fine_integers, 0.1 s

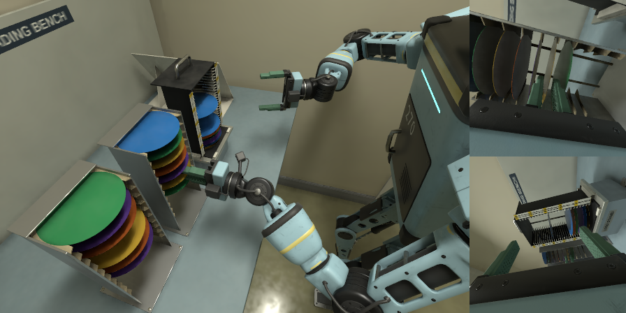R 505 -141 260, 93 37 0, 0 -1 -100, 110. L 634 208 203, 100 -1 0, 0 0 -100, 16. Base. Camera 361 543 694, 24 -64 -73, -95 -31 -4
50482,-14121,26030,-13690,9237,-9289,11000,63449,20788,20277,-12066,12147,-12156,1600,0,0,0

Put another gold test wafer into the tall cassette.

50465,-14130,25998,-13691,9237,-9289,11000,63423,20792,20296,-12066,12141,-12137,0,5,-1,0
